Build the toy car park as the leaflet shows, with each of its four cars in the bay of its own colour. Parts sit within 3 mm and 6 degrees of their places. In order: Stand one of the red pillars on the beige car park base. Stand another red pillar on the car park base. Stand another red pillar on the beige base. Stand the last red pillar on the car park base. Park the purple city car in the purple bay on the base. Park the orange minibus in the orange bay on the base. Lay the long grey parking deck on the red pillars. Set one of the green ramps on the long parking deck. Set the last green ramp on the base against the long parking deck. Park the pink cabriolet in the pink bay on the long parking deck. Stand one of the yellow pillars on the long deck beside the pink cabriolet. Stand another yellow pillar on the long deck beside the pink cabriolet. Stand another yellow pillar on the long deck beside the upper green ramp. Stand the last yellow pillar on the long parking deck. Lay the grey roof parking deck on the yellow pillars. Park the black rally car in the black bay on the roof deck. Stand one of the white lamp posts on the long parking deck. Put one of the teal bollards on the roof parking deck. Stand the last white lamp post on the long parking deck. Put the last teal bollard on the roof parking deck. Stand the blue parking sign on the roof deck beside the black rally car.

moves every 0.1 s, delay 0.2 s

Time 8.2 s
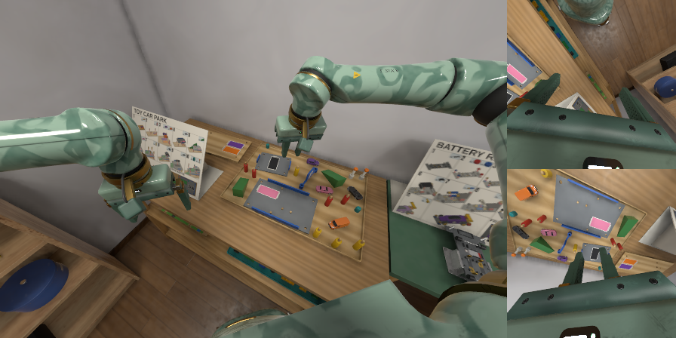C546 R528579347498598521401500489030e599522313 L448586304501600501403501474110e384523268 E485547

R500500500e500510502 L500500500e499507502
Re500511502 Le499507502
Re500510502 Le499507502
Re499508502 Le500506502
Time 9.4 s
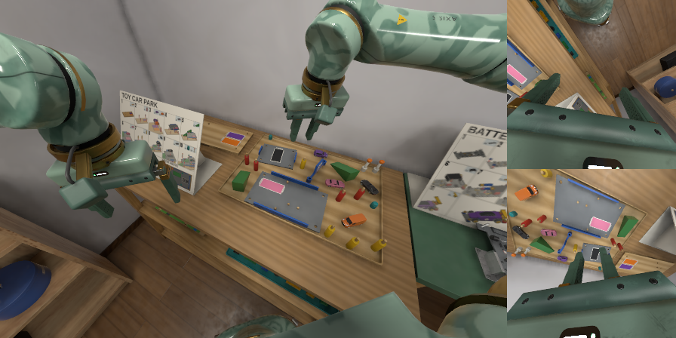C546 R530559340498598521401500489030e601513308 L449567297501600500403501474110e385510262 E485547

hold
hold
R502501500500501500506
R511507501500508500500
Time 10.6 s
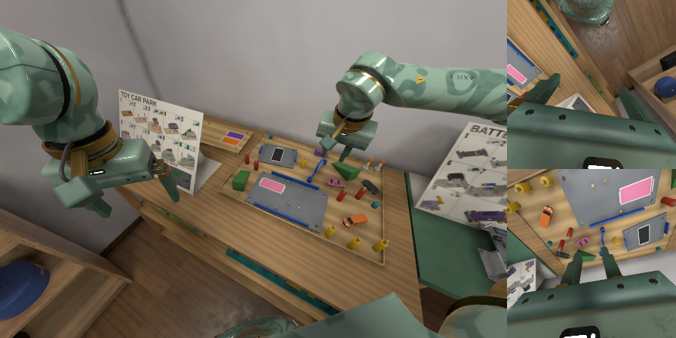C546 R559578341516596521419500558036e615523299 L449566296501600500403501474110e385510261 E485547

R555536500502535497500
R552534499502536497500
R547530499501537496500
R536523499501530496500
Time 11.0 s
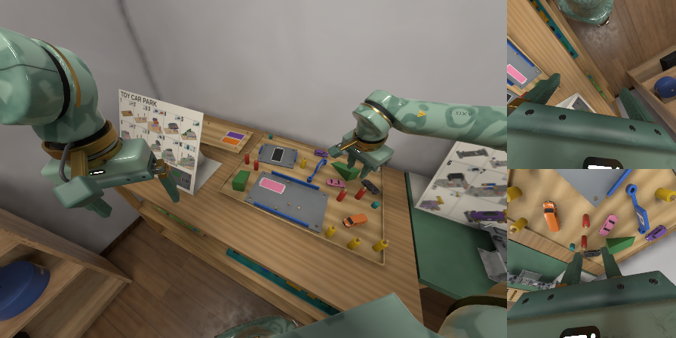C546 R583594341528595511462500593036e623531291 L449566296501600500403501474110e385510261 E485547

R525517499501520498500
R513509500501510499500
R505502500
R500499500
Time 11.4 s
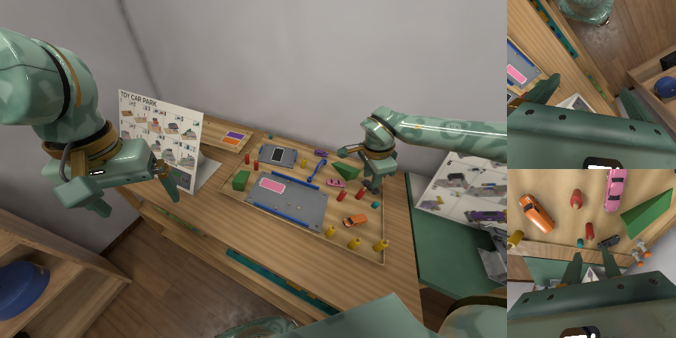C546 R597603340534594499501500600036e625535288 L449566296501600500403501474110e385509261 E485547

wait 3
R500499500
hold
R500499500
hold
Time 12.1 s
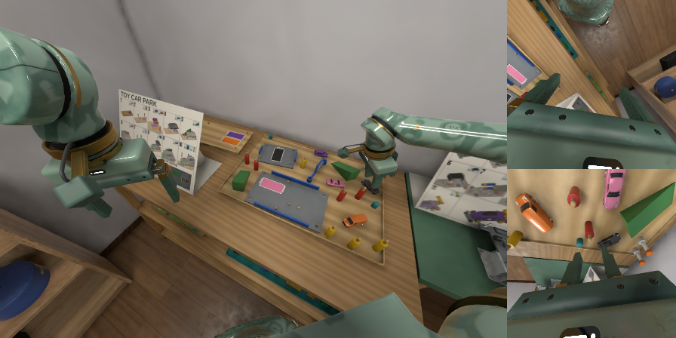C546 R598603341534594499501500600036e626535288 L449566296501600500403501474110e385510261 E485547

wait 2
R499500500e499494502
Re498490503
Re498489503
Re497488504
Re498490502
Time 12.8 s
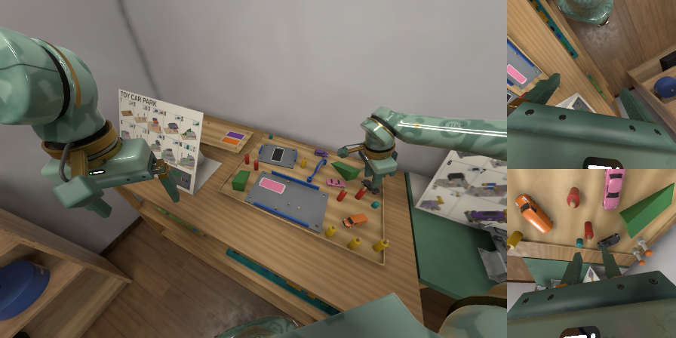C546 R597603341534594499501500600036e625533288 L449566296501600500403501474110e385509261 E485547

hold
hold
hold
hold
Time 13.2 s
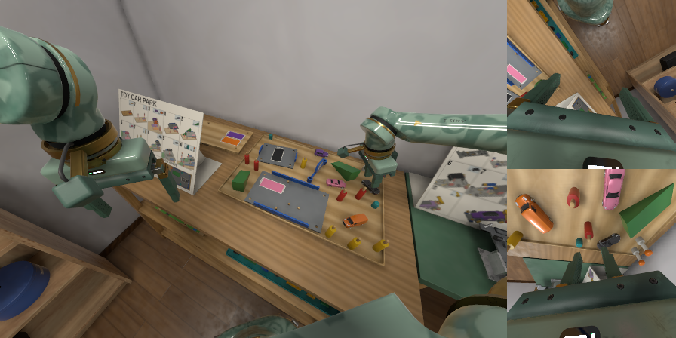C546 R598603341534594500501500600036e624529289 L449566296501600500403501474110e385509261 E485547

R500510499
R500520499500499501500
R500528500
R500530500
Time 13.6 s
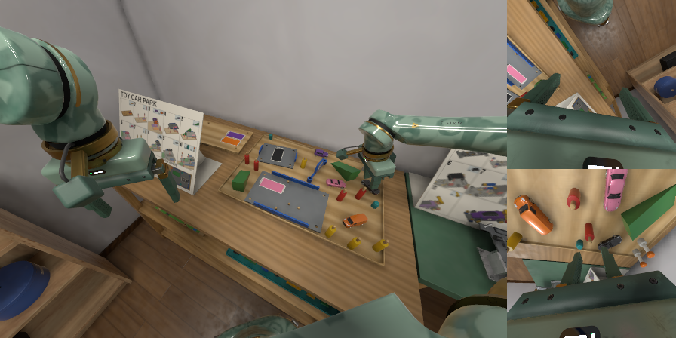C546 R598606341534594499501500600036e624530290 L449566296501600500403501474110e385509261 E485547

R500524500500500500500
R500515499
R500510499
R500508499
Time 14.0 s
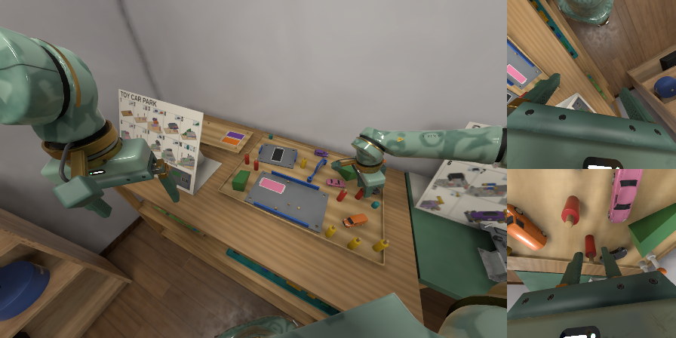C546 R597618341534594499501501600036e622533292 L449566296501600500403501474110e385509261 E485547

R500505500
R500503500
hold
hold
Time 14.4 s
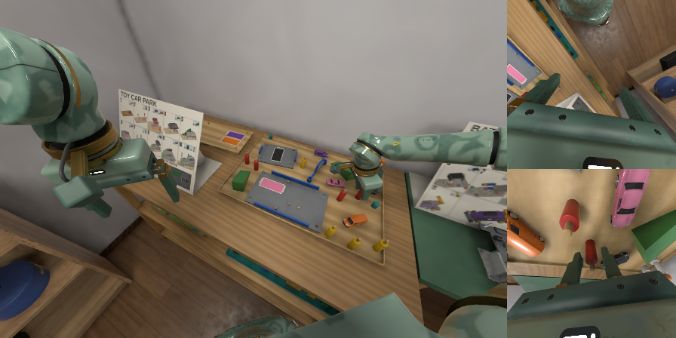C546 R597621341534594499501500600036e621534293 L449566296501600500403501474110e385509261 E485547

R500499499500500500464
hold
R500500500
R500500500
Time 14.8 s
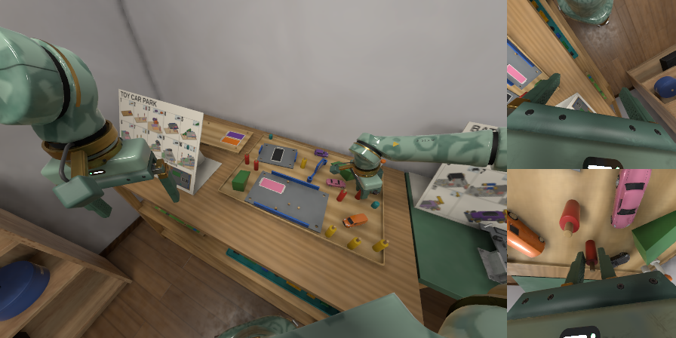C546 R597621341534594499501500600019e621534294 L449566296501600500403501474110e385509261 E485547

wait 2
R499490502
R498479506500499500500
R494470517500491500500
R490466530500483500500
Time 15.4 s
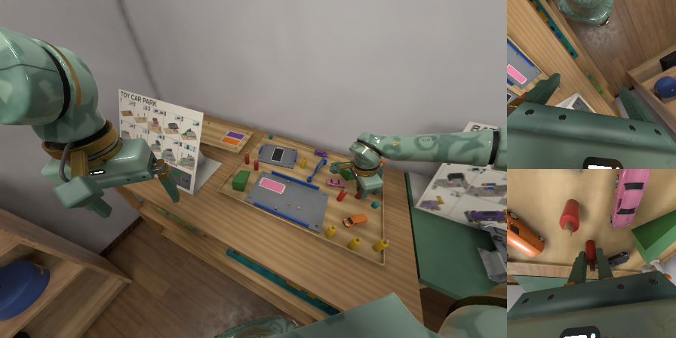C546 R597619341534594499501500600019e621534293 L449566296501600500403501474110e385509261 E485547

R486469541500478500500
R483477548500475499500 L500500500
R482490552500474499500
R481501553501474500500
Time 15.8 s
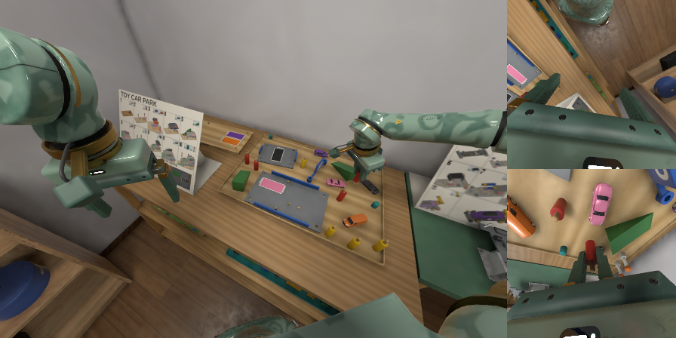C546 R593606353533594507479500598019e618529297 L449566296501600500403501474110e385509261 E485547

R482506552501473501500
R483507547501473500500
R487506535501479500500
R491504523501486500500
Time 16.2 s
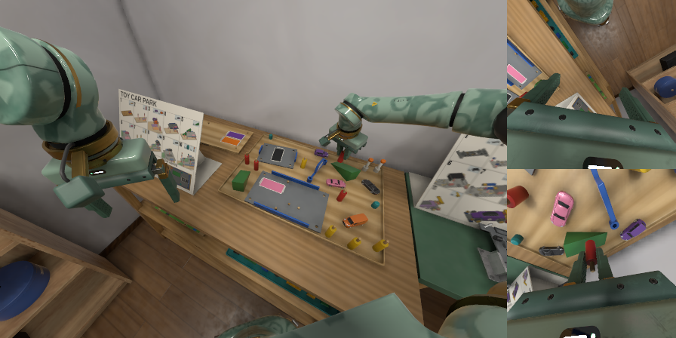C546 R584605378527594520439501579019e604530310 L449566296501600500403501474110e385509261 E485547

R496502512501493501500
hold
hold
hold
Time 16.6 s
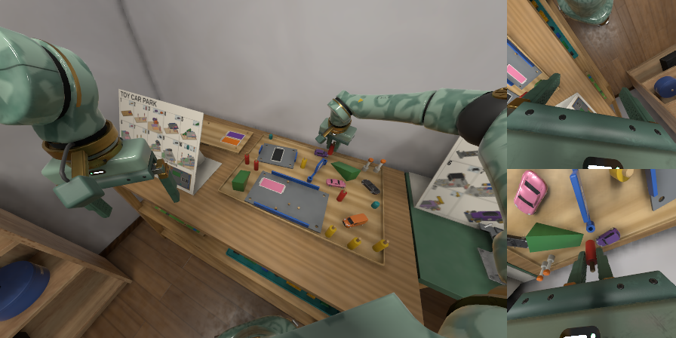C546 R581607387523594525426500567019e600531312 L450566296501600500403501474110e385509261 E485547

hold
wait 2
B501502500
B503504500
B505505500
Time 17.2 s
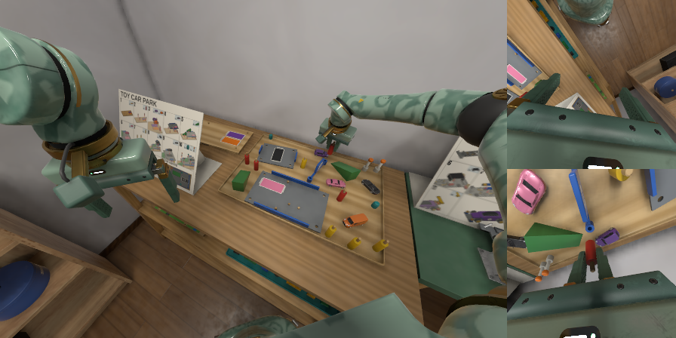C546 R581607387523594526426500567019e600531312 L449566296501600500403501474110e385509261 E485547

B506507500
B507509500
B509510500
B510512500
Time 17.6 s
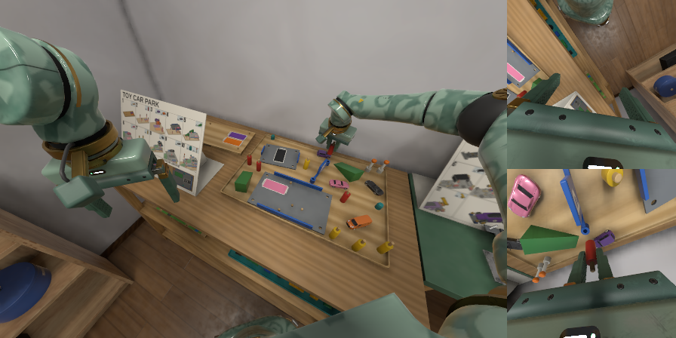C546 R581607387522594525426500567019e600531312 L449566296501600500403501474110e385509261 E485547

B511514500
B513516500
B514517500
B515519500
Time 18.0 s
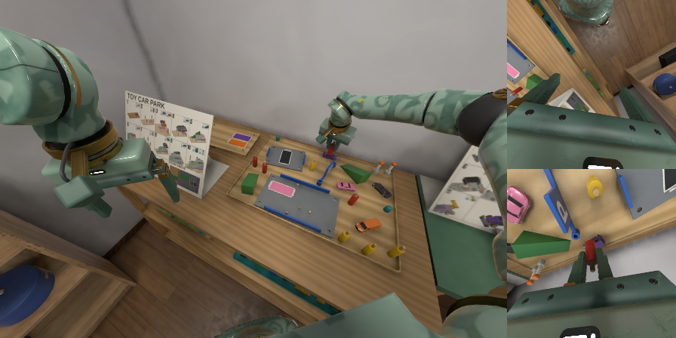C546 R581607387523594525426500567019e601531312 L449566296501600500403501474110e386509261 E485547

B517520500
B518521500
B519523500
B520525499
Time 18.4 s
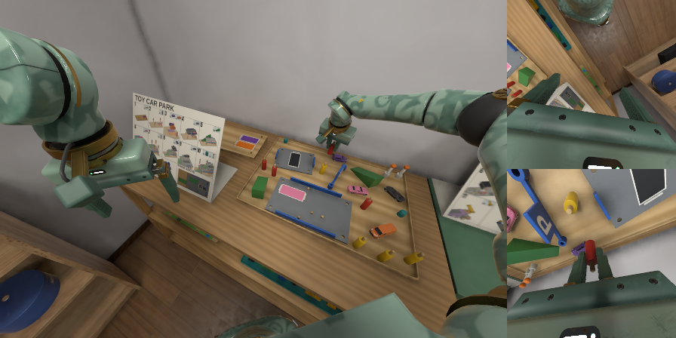C546 R581607387523594526426500567019e601531312 L449566296501600500403501474110e386509261 E485547

B521525499
B522526500
B522527500
B523528500
